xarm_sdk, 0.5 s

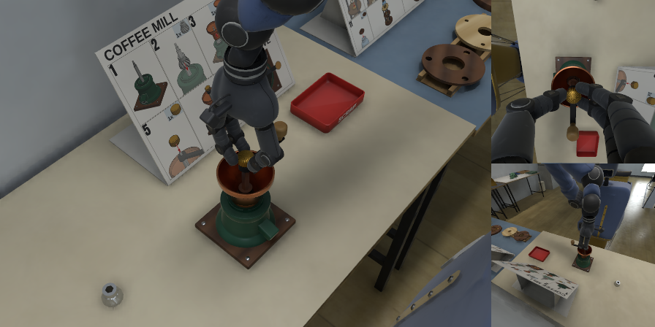R 503 31 211, 0 0 -100, 100 0 0, 15, tips 0 -22 176, 15 13 177, -15 17 178. Camera 103 434 873, 45 -46 -77, -71 -70 0
arm.set_servo_cartesian([503.5, 30.6, 211.1, 179.9, -0.1, 90.0])
arm.set_gripper_position(81)
arm.move_thumb(0.0, -21.7, 175.8)
arm.move_index(15.2, 13.4, 177.2)
arm.move_middle(-15.2, 17.2, 178.2)

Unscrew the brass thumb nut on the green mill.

arm.set_servo_cartesian([503.1, 29.6, 212.3, 179.9, -0.1, 89.9])
arm.set_gripper_position(96)
arm.move_thumb(0.0, -23.9, 175.9)
arm.move_index(15.2, 15.7, 177.5)
arm.move_middle(-15.2, 18.5, 178.3)
